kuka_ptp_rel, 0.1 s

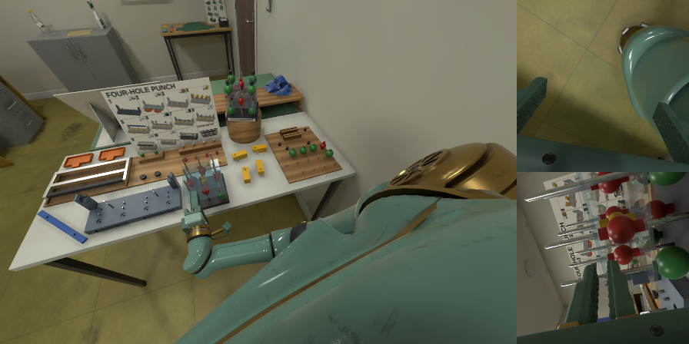R joints 20 4 -63 77 -47 -97 38, 488 -72 897, 93 -36 0, 0 0 -100, 11. L joints -47 53 -14 126 39 -71 62, 97 336 749, 0 0 -100, 0 -100 0, 110. Torso joints 386. Base. Head -38 51. Camera 109 -47 1417, 49 -39 -78, -62 -79 0

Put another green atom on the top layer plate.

R: PTP_REL {A1 -0.71, A2 -0.18, A3 -0.01, A4 0.75, A5 -0.24, A6 -0.68, A7 -0.28}
